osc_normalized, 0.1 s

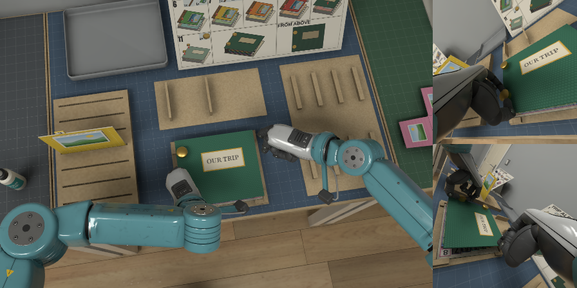R 524 -288 82, 14 32 -94, 61 72 33, 0, tips 21 44 80, 18 46 124, 6 43 74. L 460 -103 42, 0 0 -100, -92 -40 0, 8, tips 17 -30 106, 18 -63 108, 7 -45 63. Base. Camera 275 -143 979, 29 -4 -95, -14 -99 0

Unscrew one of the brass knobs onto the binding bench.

[0.000, 0.000, 0.000, 0.000, 0.000, 0.000, 1.00, 0.000, 0.000, 0.000, 0.000, 0.000, 0.000, 0.000, 0.000, 0.000, 0.000, 0.000, 0.000, 0.000, 0.000, 0.000, 0.78, -0.001, 0.020, 0.006, 0.000, -0.030, 0.007, 0.000, 0.000, 0.000, 0.000, 0.000, 0.000]
